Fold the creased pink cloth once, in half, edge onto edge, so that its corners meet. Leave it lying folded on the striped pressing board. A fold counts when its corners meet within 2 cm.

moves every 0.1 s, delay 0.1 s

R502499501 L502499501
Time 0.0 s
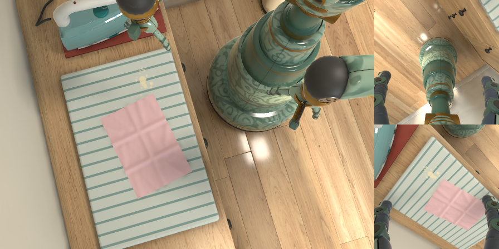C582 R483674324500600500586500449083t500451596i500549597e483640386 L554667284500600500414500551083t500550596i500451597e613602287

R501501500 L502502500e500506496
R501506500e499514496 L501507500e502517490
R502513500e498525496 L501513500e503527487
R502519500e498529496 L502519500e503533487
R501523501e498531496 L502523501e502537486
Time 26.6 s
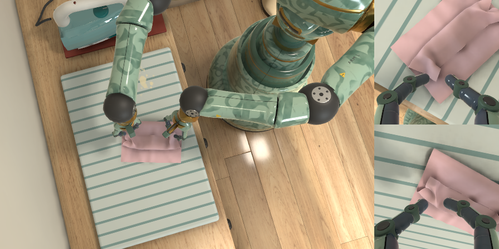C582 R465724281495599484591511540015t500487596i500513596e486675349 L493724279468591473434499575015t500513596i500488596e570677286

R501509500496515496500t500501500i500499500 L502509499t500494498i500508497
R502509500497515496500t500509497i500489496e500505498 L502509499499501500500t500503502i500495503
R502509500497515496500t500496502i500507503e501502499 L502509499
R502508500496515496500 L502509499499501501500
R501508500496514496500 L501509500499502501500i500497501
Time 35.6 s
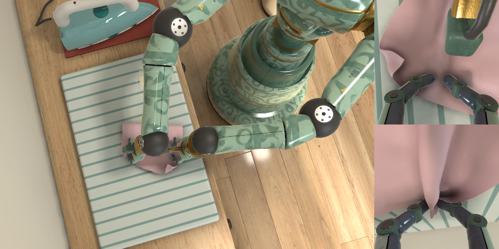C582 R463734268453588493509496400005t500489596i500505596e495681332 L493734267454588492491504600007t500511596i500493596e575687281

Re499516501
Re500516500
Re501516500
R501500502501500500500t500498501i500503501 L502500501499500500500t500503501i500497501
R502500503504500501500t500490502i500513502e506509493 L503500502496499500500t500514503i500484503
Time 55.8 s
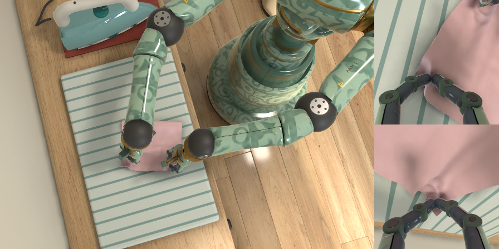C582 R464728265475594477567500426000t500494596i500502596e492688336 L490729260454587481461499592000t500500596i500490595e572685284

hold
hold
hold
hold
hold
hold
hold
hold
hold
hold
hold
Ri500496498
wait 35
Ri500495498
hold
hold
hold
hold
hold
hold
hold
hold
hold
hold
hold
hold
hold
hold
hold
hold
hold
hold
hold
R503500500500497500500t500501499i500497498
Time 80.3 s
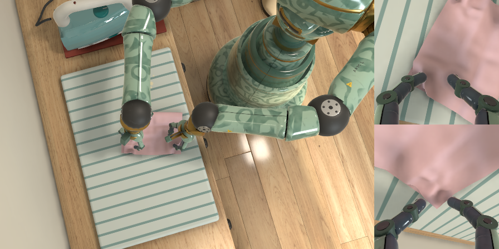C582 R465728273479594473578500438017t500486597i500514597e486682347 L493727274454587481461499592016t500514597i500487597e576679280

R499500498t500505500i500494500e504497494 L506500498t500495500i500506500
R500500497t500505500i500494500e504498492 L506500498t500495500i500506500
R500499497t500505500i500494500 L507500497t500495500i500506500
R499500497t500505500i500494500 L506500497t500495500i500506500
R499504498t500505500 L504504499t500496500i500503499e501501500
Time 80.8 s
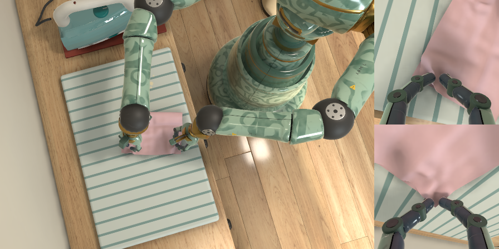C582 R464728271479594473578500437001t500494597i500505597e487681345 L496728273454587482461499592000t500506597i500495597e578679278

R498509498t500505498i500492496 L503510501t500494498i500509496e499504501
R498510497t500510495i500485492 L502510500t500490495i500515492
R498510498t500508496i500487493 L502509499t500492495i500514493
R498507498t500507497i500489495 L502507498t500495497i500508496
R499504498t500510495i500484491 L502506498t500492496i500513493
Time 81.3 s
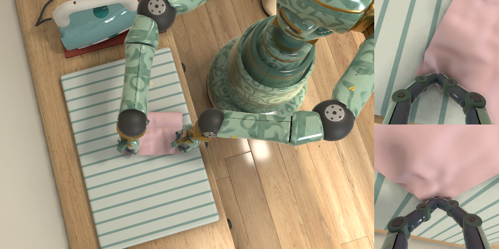C582 R462733270479594473578500438000t500496596i500503597e488685342 L496733272454587481461499592000t500504596i500497597e578681278

R501502500t500512494i500482490 Lt500488494i500518489
R501502501 L502501500
Ri500483490
hold
hold
R501496501 L502495500
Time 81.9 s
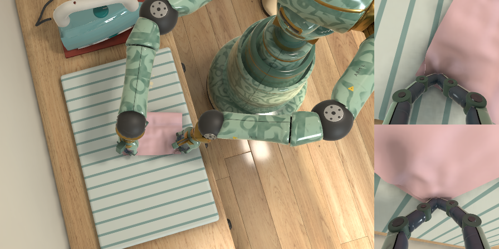C582 R462734269479594473578500438000t500497596i500502597e488685341 L496734272453587481461499592000t500504596i500498597e578682278

R501489501 L502489500
R503480504 L500480503i500517490
R505476508 L499476507
R506478510 L498479510
R507484511 L498484510t500489494
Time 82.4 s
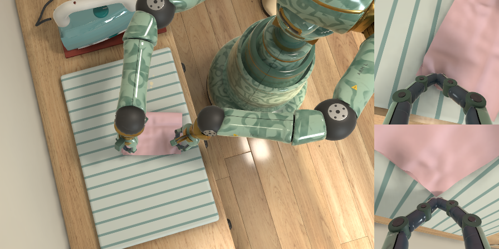C582 R463725272479594473578500437000t500497596i500503597e487681345 L495725274454587481461499592000t500504596i500498597e578677279

R505491507 L499491507
hold
R502499501 L501499501t500492496i500513493
Rt500508496i500487493 Lt500497498i500507497
Rt500503498i500493497 Li500506497
R501498501i500494497 L502498501t500497498
R501491502t500496499i500501499 L503491501t500503500i500498499
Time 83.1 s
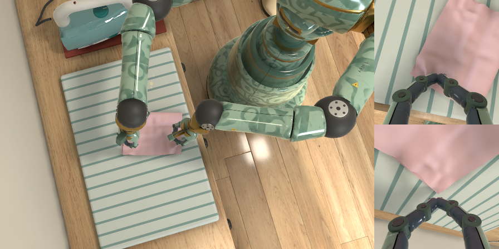C582 R464723273479594473578500438000t500496597i500503597e486679347 L495723275454587481461499592000t500505596i500498597e578676279

R500482504t500484500i500515500 L506483503t500515501i500484501e503489499
R498475509t500477500i500524500 L514476507t500523500i500475500e510481497
R495472514t500480500i500523500 L521472511i500477500
R493474518t500489499 L526473515i500486499
R491477520 L529477517
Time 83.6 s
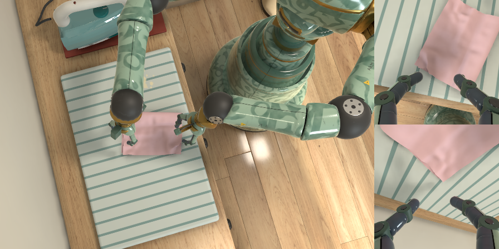C582 R462712278479594473578500437040t500473596i500524597e484675353 L501712279453587481461499592040t500527597i500476597e585666277

R490479522t500499500i500502500 L531480517
R490482522t500501500 L531482517
R492486519i500499500 L527486515t500499500i500501500
R494490515e499494510 L521490512i500501500
R498494508e500495504 L512495507e507494500
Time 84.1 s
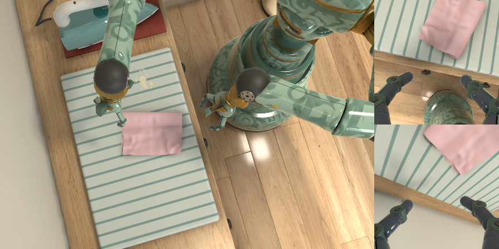C582 R456703289479594473578500438045t500472596i500528597e482672362 L517702287453586481461499592045t500528596i500472597e597659274

L505498502
hold
hold
hold
hold
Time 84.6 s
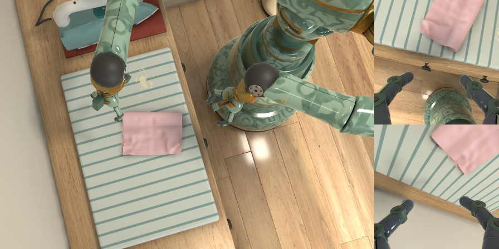C582 R456702290479594473578500437044t500472596i500527597e482671362 L518702288454587482461499592044t500528596i500473597e597657274

L501499501
R501499501
hold
hold
hold
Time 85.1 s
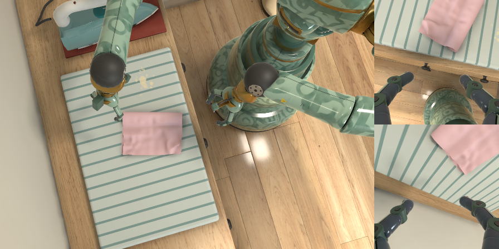C582 R456702290479594473578500437044t500472596i500527597e482671362 L518701288454587482461499592044t500528596i500473597e597657274

hold
hold
hold
hold
hold
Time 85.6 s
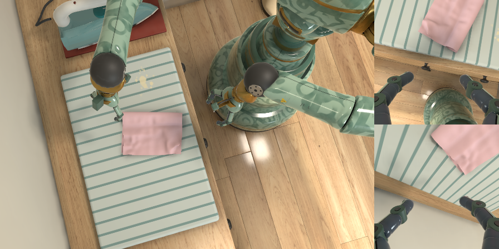C582 R456702290479594473578500437044t500472596i500527597e482671362 L518701288454587482461499592044t500528596i500473597e597657274

done
